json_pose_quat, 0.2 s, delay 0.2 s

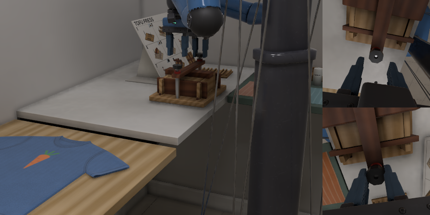R 402 37 144, 0 0 -100, 70 71 0, 31. L 242 197 193, 0 0 -100, -71 -71 0, 46. Base. Camera -1214 757 506, 90 -31 -32, -33 -94 -1
{"right": {"position": [0.402, 0.037, 0.144], "rotation": [0.001, -0.381, -0.925, -0.001], "gripper": 0.031}, "left": {"position": [0.242, 0.197, 0.193], "rotation": [0.001, -0.924, 0.383, 0.000], "gripper": 0.046}, "base": [0.000, 0.000, 0.000]}

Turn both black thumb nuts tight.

{"right": {"position": [0.402, 0.037, 0.147], "rotation": [0.001, -0.373, -0.928, -0.001], "gripper": 0.045}, "left": {"position": [0.243, 0.197, 0.192], "rotation": [0.000, -0.930, 0.367, 0.001]}}
